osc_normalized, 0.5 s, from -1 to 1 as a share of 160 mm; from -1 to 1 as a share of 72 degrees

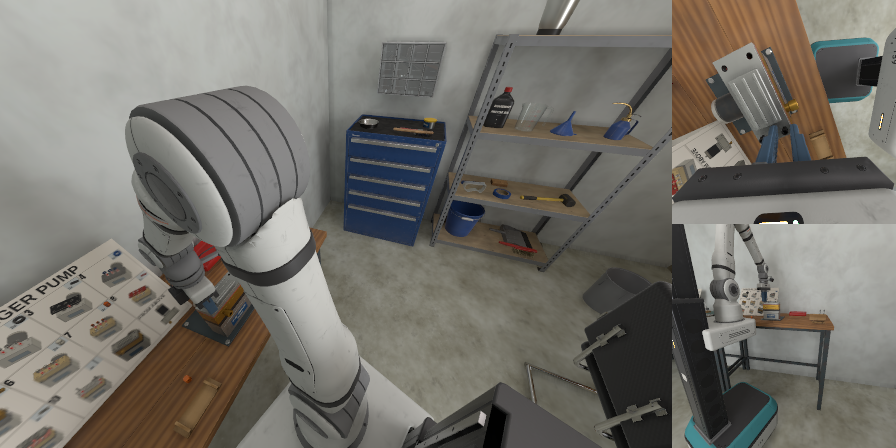R 425 54 960, 0 0 -100, -100 -2 0, 17. Base. Head -51 40. Camera -23 84 1496, 48 -59 -64, -77 -63 0

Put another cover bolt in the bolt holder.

[0.002, -0.002, -0.003, 0.004, -0.004, 0.067, 1.00, 0.000, 0.000, 0.000, 0.000, 0.000]
